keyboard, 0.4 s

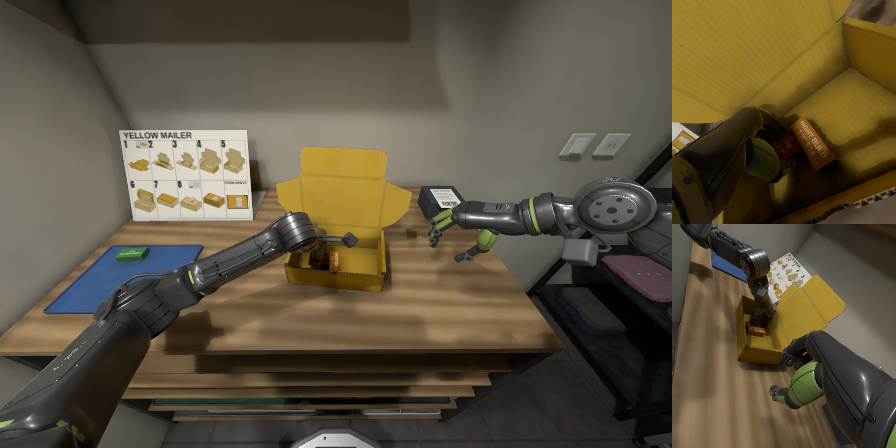R 226 331 317, -21 97 14, -78 -25 58, 40, tips 15 19 124, 21 73 126, 4 74 126, -12 75 122, -28 76 109. L -48 485 422, 0 100 0, -12 0 -99, 35, tips 16 -28 123, 21 -77 125, 4 -78 124, -13 -81 122, -28 -82 110. Base. Head 0 40. Camera 502, 0 64 77, 100 0 0

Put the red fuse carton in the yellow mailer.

L> a23 r92 w2 z6 thumb -4 28 8 index 0 -13 3 middle 0 -6 2 ring 0 2 -1 little 0 6 0
